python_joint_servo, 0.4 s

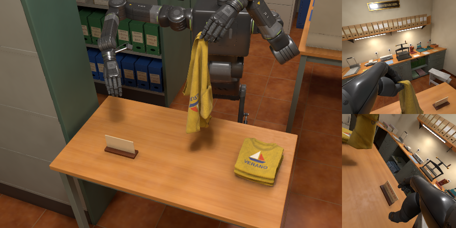R joints 61 100 -67 110 109 -37 -22, 400 -441 253, 16 7 -98, 89 42 18, 73, tips 15 3 124, 21 91 126, 4 91 126, -12 91 122, -27 93 108. L joints 95 13 -36 91 58 -93 59, 496 -19 609, 18 -54 -82, -94 15 -30, 0, tips 16 -41 124, 22 -54 127, 4 -47 125, -12 -47 122, -28 -49 109. Torso joints 360. Base. Camera 1717 157 1260, -75 -20 -64, -22 98 -5
right.servo_j([1.064, 1.741, -1.172, 1.925, 1.895, -0.651, -0.392])
right.gripper.move(0.073)
right.move_thumb(0.015, 0.003, 0.124)
right.move_index(0.021, 0.091, 0.126)
right.move_middle(0.004, 0.091, 0.126)
right.move_ring(-0.012, 0.091, 0.122)
right.move_little(-0.027, 0.093, 0.108)
left.servo_j([1.657, 0.234, -0.632, 1.593, 1.009, -1.619, 1.034])
left.gripper.move(0.000)
left.move_thumb(0.016, -0.041, 0.124)
left.move_index(0.022, -0.054, 0.127)
left.move_middle(0.004, -0.047, 0.125)
left.move_ring(-0.012, -0.047, 0.122)
left.move_little(-0.028, -0.049, 0.109)
torso.move(0.360)
base.move(0.000, 0.000, 0.000)

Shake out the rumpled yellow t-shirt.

right.servo_j([1.064, 1.741, -1.173, 1.925, 1.896, -0.651, -0.393])
left.servo_j([1.644, 0.247, -0.580, 1.509, 1.168, -1.580, 0.757])
left.move_thumb(0.021, -0.085, 0.097)
left.move_index(0.019, -0.024, 0.112)
left.move_middle(0.005, -0.034, 0.118)
left.move_little(-0.028, -0.050, 0.109)
